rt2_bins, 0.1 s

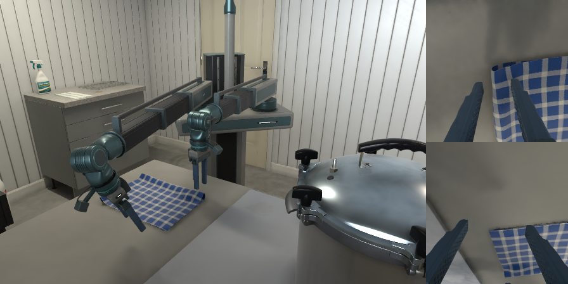R 773 -488 86, -21 34 -92, -86 -51 0, 80. L 561 -259 67, 0 0 -100, 71 -70 0, 38. Camera 1536 -403 597, -92 18 -35, 20 98 -1

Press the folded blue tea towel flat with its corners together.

0 128 128 119 128 128 128 0 129 128 120 128 128 128 134
